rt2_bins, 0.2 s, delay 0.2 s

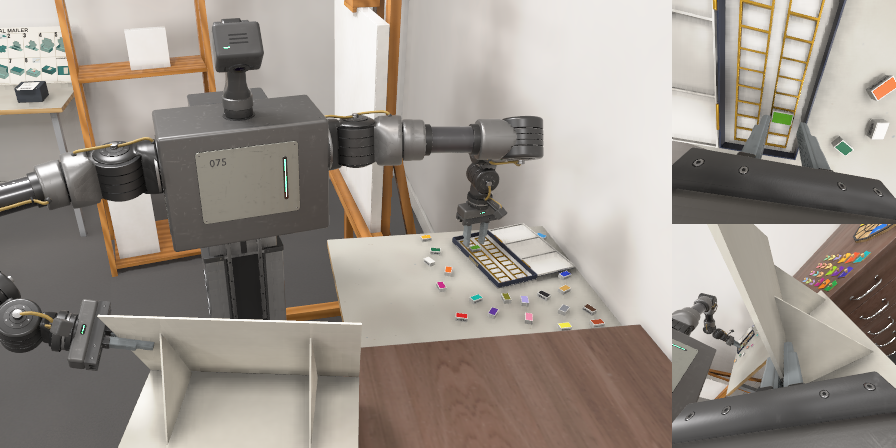R 418 -246 1065, 18 95 -27, 81 -30 -50, 3. L -19 664 839, 0 0 -100, 1 -100 0, 38. Base. Camera 1306 -180 1798, -82 26 -51, 30 95 0

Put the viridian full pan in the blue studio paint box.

0 128 128 128 128 128 128 255 120 94 130 130 139 89 167 128 128 128
